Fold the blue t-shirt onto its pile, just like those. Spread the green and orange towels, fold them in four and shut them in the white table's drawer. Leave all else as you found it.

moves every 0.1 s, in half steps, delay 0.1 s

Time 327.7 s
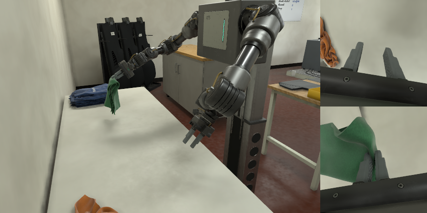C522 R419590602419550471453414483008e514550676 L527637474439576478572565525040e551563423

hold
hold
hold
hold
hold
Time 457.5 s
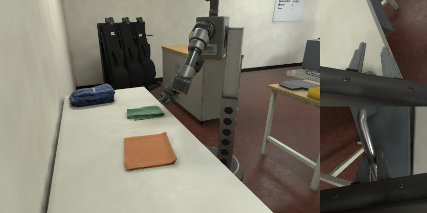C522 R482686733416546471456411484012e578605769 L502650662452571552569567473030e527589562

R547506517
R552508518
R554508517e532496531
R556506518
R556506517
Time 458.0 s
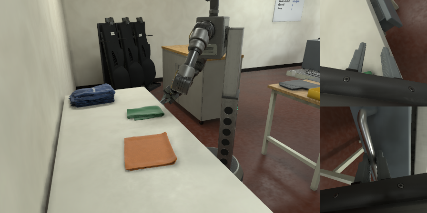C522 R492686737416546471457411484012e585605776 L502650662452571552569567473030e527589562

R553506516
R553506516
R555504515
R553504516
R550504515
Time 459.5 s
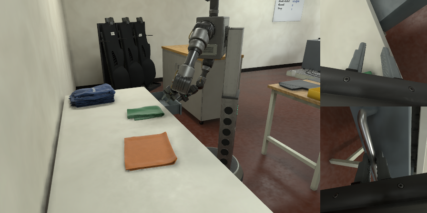C522 R527686749416546471456411484012e611600791 L502650662452571552569567473030e527589562

hold
R514504502
R525504505
R531506509
R531506509
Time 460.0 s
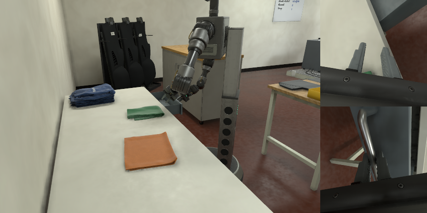C522 R529686750416546471456411484012e612600791 L502650662452571552569567473030e527589562

R530506507
R529506508
R529506508
R529506508
R529506508
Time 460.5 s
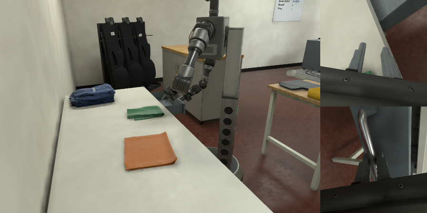C522 R535686752416546471457411484012e616599793 L502650662452571552569567473030e527589562

R529506508
R530506510
R529506508
R521506505
hold
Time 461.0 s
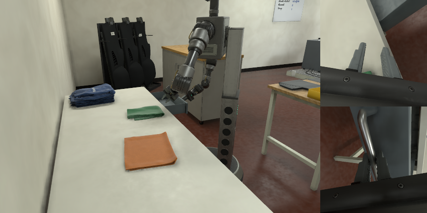C522 R541686754416546471457411484012e620598794 L502650662452571552569567473030e527589562

hold
hold
R515506503
R523506506
R530506510
R530506510
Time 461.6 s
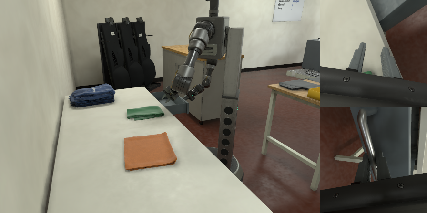C522 R543686755416546471457411484012e621597794 L502650662452571552569567473030e527589562

R530506510
R530506510
R530506510
R530506510
R530506510501500497500
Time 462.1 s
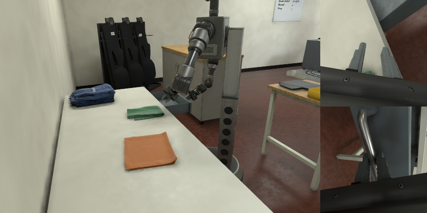C522 R549686757416546471457411484012e625596795 L502650662452571552569567473030e527589562

R527506509
R518506504
hold
R507506501
hold
hold
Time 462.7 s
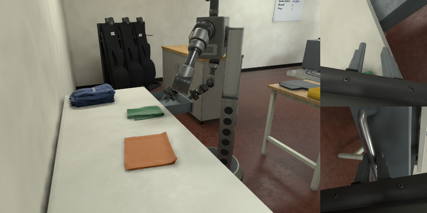C522 R553686758416546471457411484012e627595796 L502650662452571552569567473030e527589562

R514506502
R521506505
R526506507
R528506506e504496503
R528506506e504496503
R523506506
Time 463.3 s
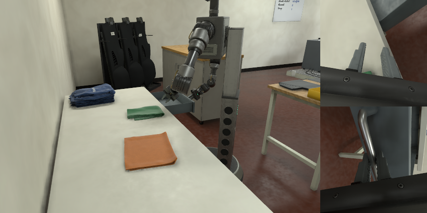C522 R556686760416546471457411484012e628594796 L502650662452571552569567473030e527589562

R517506503
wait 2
R506506499
hold
R514506502
R521506505
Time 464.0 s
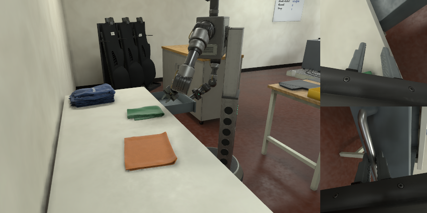C522 R559686761416546471456411484012e629594797 L502650662452571552569567473030e527589562

R526506507
R524506508
R524504508
R524504508
R518504504
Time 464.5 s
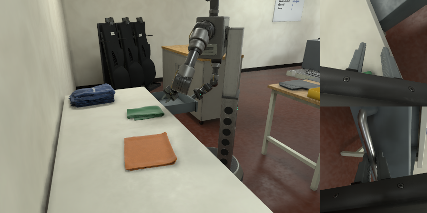C522 R563686762416546471456411484012e631593797 L502650662452571552569567473030e527589562

hold
hold
R513506503
R518506504
R523506506
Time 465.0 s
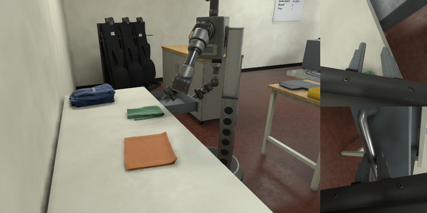C522 R565686763416546471457411484012e632593797 L502650662452571552569567473030e527589562

R529506508
R535506511
R539506514
R536508513
hold
